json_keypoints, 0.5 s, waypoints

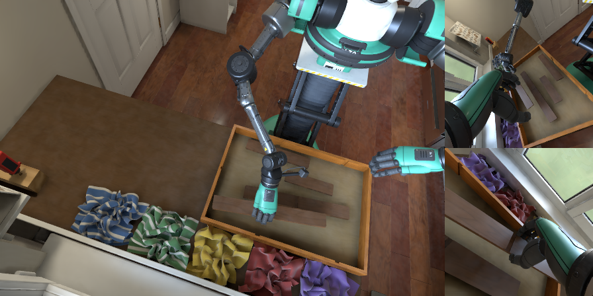R 625 -101 813, 0 1 -100, 98 20 0, 44, tips 15 18 124, 20 77 126, 4 77 125, -13 76 122, -28 72 109. L 483 170 1092, 0 0 -100, -1 100 0, 71, tips 15 -4 124, 21 -90 125, 4 -89 125, -12 -89 121, -27 -90 109. Base. Camera 943 -235 1764, -47 -8 -88, -30 95 7
{"right": {"points": [625.6, -101.9, 933.2, 593.9, -107.8, 813.3, 656.5, -94.7, 813.1], "thumb": [15.4, 17.6, 124.4], "index": [20.5, 76.5, 125.6], "middle": [3.5, 76.6, 125.4], "ring": [-12.5, 76.3, 121.6], "little": [-27.6, 72.3, 109.3]}, "left": {"points": [483.5, 170.3, 1211.8, 483.0, 215.5, 1091.7, 483.6, 125.0, 1091.8], "thumb": [15.0, -3.7, 124.2], "index": [20.7, -89.6, 125.3], "middle": [3.8, -88.8, 124.8], "ring": [-12.4, -89.1, 121.1], "little": [-27.2, -89.5, 109.1]}, "base": [0.0, 0.0, 0.000]}

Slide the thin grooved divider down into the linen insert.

{"right": {"points": [603.0, -97.9, 971.1, 578.1, -102.2, 851.2, 626.4, -92.0, 850.9], "thumb": [16.5, 50.4, 114.5], "index": [20.0, 56.8, 121.5], "middle": [3.9, 67.1, 123.3], "ring": [-12.2, 72.4, 121.2], "little": [-27.5, 72.1, 109.3]}, "left": {"points": [483.2, 170.2, 1211.8, 482.7, 215.7, 1091.8, 483.3, 124.8, 1091.9], "thumb": [14.3, -3.9, 124.1], "ring": [-12.4, -89.3, 121.1], "little": [-27.5, -90.7, 109.2]}}
